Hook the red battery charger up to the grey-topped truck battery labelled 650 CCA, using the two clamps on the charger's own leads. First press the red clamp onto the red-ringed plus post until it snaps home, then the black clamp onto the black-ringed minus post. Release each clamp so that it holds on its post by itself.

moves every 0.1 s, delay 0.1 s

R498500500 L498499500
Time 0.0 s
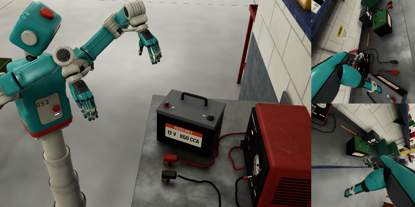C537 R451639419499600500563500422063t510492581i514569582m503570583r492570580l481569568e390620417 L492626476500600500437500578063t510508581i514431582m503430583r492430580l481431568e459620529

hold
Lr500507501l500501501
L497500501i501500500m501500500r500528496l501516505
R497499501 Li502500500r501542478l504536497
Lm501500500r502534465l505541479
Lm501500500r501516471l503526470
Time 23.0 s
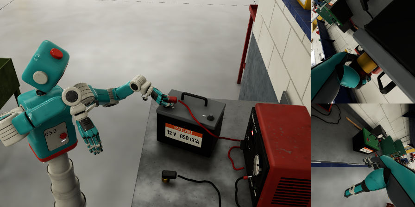C537 R450673419499600500563500422063t510492581i514569582m503570583r492570580l481569568e391654416 L516698510594530517485494599019t502483581i516461581m503448583r494471537l486473534e443716541

hold
hold
L497504500
L498501500
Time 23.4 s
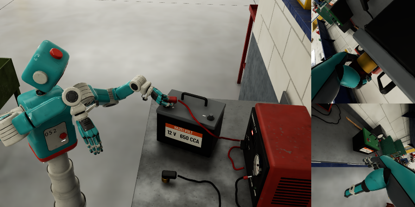C537 R450673419499600500563500422063t510492581i514569582m503570583r492570580l481569568e391654416 L516698510594530516485494599019t504483581i515461581m503448583r494471537l486473534e443716541

L499499501
L499497501
hold
hold
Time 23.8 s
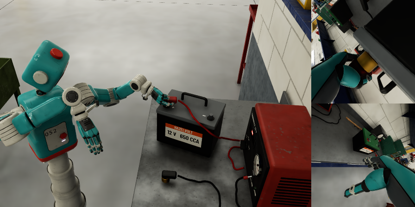C537 R450673419499600500563500422063t510492581i514569582m503570583r492570580l481569568e391654416 L516698510594531517485493599019t506483581i516461581m503448583r494471537l486473534e444715541

L498498500
hold
Lt504478492i498506498m500516495
Lt501492498i499502499m500506499
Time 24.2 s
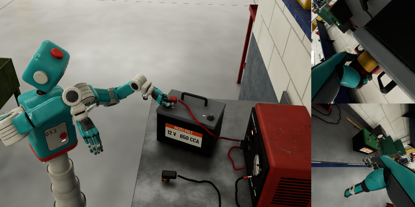C537 R450673419499600500563500422063t510492581i514569582m503570583r492570580l481569568e391654416 L516698510594530517485493599019t506483581i516460581m503448583r494471537l486473534e444715541

Lt500501500i500499500m500499500
Lt500503500i500497500m500497500
Lt500505500i500496501m500496500
Lt502517500i500481502m500486500r500502502l500500502
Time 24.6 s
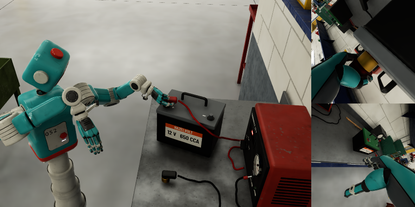C537 R450673419499600500563500422063t510492581i514569582m503570583r492570580l481569568e391654416 L516698510594530517485493599025t506486581i517458581m503444583r494471537l486473534e444715541

Lt503518500i500478501m500486499r500501502l500501502
Lt505516499i499478499m501488499r500501504l500501504
Lt503504500i498491499m501494499l500500502
Lt501497500i498501500m501498499l500500502
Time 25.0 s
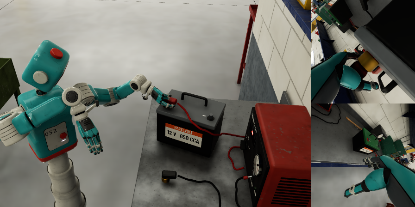C537 R450673419499600500563500422063t510492581i514569582m503570583r492570580l481569568e391654416 L516698510594530517484493599063t510504581i517434582m504429582r494473540l486474537e444715541

Li499506501m500503500r500500501
Lm500506501r500501503l501501502
hold
Li500504500m500506501r500500501
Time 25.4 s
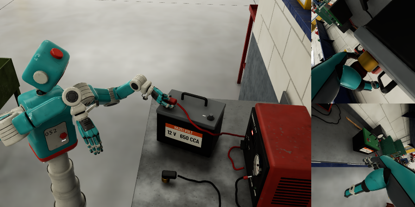C537 R450673419499600500563500422063t510492581i514569582m503570583r492570580l481569568e391654416 L516698510594530517484493598057t510500582i516437583m504429582r494473543l486474538e444715541

L498497502m500506501
L498486502
L499474501499499500500m500507501r500500501
L500467497495497499500i497503501m499507501
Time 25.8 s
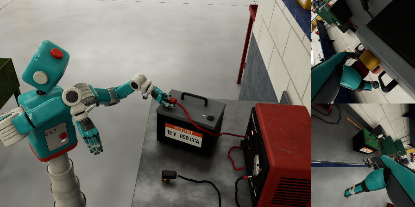C537 R451673419499600500563500422063t510492581i514569582m503570583r492570580l481569568e391654416 L516695510593531517484492598057t510500582i522436582m505430582r494473543l486474539e447713541

L501468492490495499500i493507501m498507500
L504479487486494499500i496506501m499502500
L507489482483493499500i499500500m500502500
L508495480482492498500i501498500
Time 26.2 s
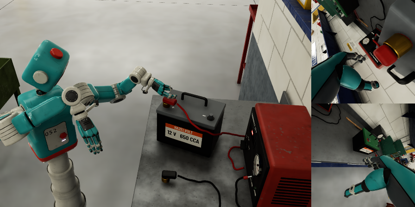C537 R450673419499600500563500422063t510492581i514569582m503570583r492570580l481569568e391654416 L518684506592533519477508597051t510500582i515441583m504437583r494473544l486474539e453709539

L508499480482491498500
L507500480483492499500
L506500480483492499500
L506500480482492499500
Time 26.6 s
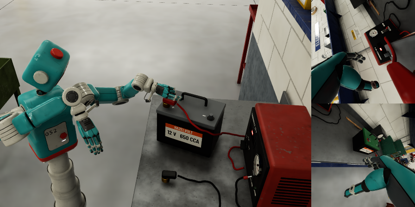C537 R450673419499600500563500422063t510492581i514569582m503570583r492570580l481569568e391654416 L522684497590537522466532588051t510500582i516439583m504439583r494473544l486474539e457710534

L506500480482492498500
L506501480482492499500
L505502480482492499500
L503503480482492499500
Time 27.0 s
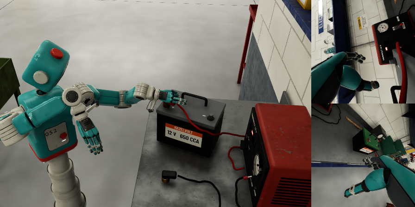C537 R450673419499600500563500422063t510492581i514569582m503570583r492570580l481569568e391654416 L525685489588542522456554572051t510500582i516439583m504439583r494473544l486474539e462712527

L501503479482492499500
L499504479483492499500
L496505480483492499500
L493506481482492498500
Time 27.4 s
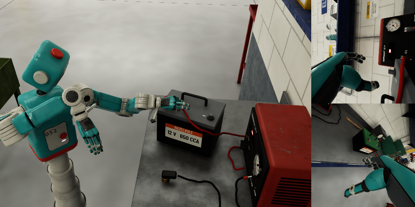C537 R450673419499600500563500422063t510492581i514569582m503570583r492570580l481569568e391654416 L526687480586546522449571549051t510500582i516439583m504439583r494473544l486474539e464717515

L491507482482492498500
L488508484483492499500
L486508485483492499500
L485509487482491499500
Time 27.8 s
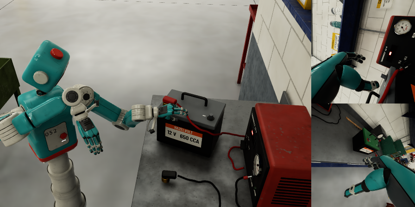C537 R450673419499600500563500422063t510492581i514569582m503570583r492570580l481569568e391654416 L522690472584550519446581523051t510500582i516439583m504439583r494473544l486474539e460724502

L485511488482491499500
L486513488483492499500
L488513488483492499500
L489515489482492499500
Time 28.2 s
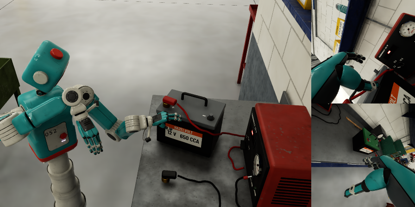C537 R450673419499600500563500422063t510492581i514569582m503570583r492570580l481569568e391654416 L517696467583554516446584495051t510500582i516439583m504439583r494473544l486474539e454728492

L490516489482492499500
L491517490483492499500e491502487
L492517490483492499500e497499492
L493518490483491499500e499498493
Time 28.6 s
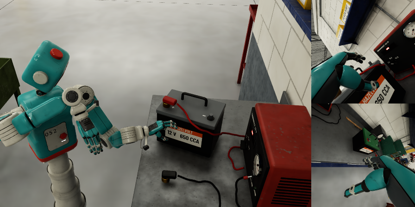C537 R450673419499600500563500422063t510492581i514569582m503570583r492570580l481569568e391654416 L513704461582557511450579463051t510500582i516439583m504439583r494473544l486474539e449730487

L494518490482492499500e501497493
L495518490482492499500e504496494
L495518491482492499500e506495494
L495519492482492499500e503495492
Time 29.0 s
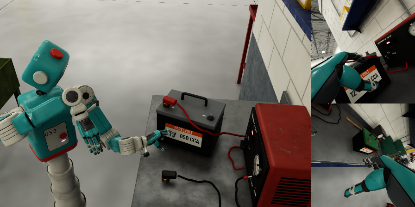C537 R450673419499600500563500422063t510492581i514569582m503570583r492570580l481569568e391654416 L512711457581558506456568441051t510500582i516439583m504439583r494473544l486474539e450728485

L495519492482491499500e498496488
L496519492483492499500
L496518492483492499500
L496518492482492499500
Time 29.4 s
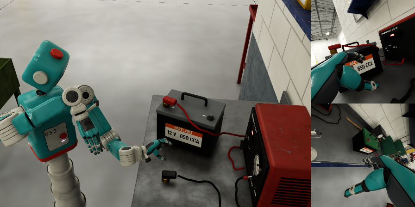C537 R450673419499600500563500422063t510492581i514569582m503570583r492570580l481569568e391654416 L510720453582558501466551421051t510500582i516439583m504439583r494473544l486474539e448727480

L496519492482492499500
L497518492483492499500
L498517493485493499500
L498514494487494499500
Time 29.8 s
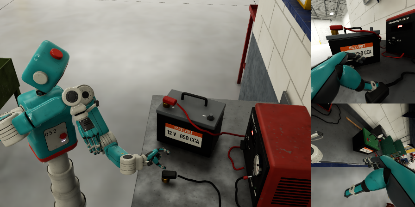C537 R450673419499600500563500422063t510492581i514569582m503570583r492570580l481569568e391654416 L509728450583556497477529407051t510500582i516439583m504439583r494473544l486474539e446726475

L498511496489495500500
L498506498493497500500
hold
hold
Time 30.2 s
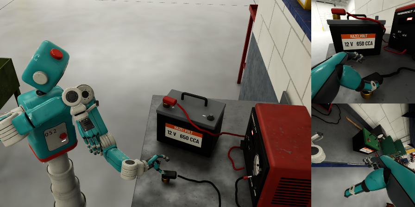C537 R450673419499600500563500422063t510492581i514569582m503570583r492570580l481569568e391654416 L509732448583555494482517403051t510500582i516439583m504439583r494473544l486474539e445725473

hold
L500506501495498500500
L502513501490496499500
L503516500489495499500
